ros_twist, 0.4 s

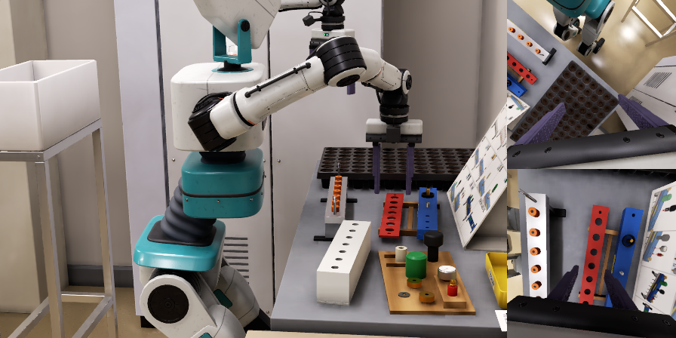R 452 -57 80, 0 0 -100, 99 -14 0, 62. L 322 356 261, 0 0 -100, -70 71 0, 128. Base. Camera 252 -1898 615, -7 96 -25, 100 7 -3

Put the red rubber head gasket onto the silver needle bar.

right_twist: {linear: {x: 0.000, y: 0.000, z: -0.121}, angular: {x: 0.00, y: 0.00, z: -0.02}}
right_gripper: {position: 0.062}
left_twist: {linear: {x: 0.000, y: 0.000, z: 0.000}, angular: {x: 0.00, y: 0.00, z: 0.00}}
left_gripper: {position: 0.128}
cmd_vel: {linear: {x: 0.000, y: 0.000}, angular: {z: 0.000}}
